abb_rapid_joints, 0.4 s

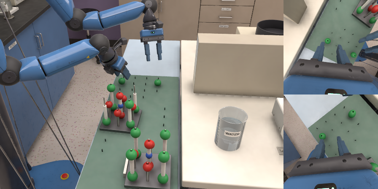R joints -38 12 89 16 -71 150, 471 161 95, 22 51 -83, 92 -40 0, 41. L joints 16 23 82 28 -100 103, 594 251 137, 17 -44 -88, -92 -38 1, 41. Torso joints 843. Base. Camera 752 -860 714, -16 81 -57, 98 18 -2
T_ROB_R: MoveAbsJ [-37.7,12.0,88.6,16.4,-70.9,149.7], vmax, fine, tool0;
T_ROB_R: g_MoveTo 41.5;
T_ROB_L: MoveAbsJ [15.6,23.0,82.1,28.5,-100.5,103.5], vmax, fine, tool0;
T_ROB_L: g_MoveTo 41.0;
Set_torso [843.0];
Set_base [0.0,0.0,0.0];

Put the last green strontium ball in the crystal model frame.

T_ROB_R: MoveAbsJ [-43.9,15.2,78.4,14.9,-61.9,152.9], vmax, fine, tool0;
T_ROB_L: MoveAbsJ [15.7,23.1,81.7,28.1,-100.0,103.2], vmax, fine, tool0;
Set_base [0.0,0.1,0.0];
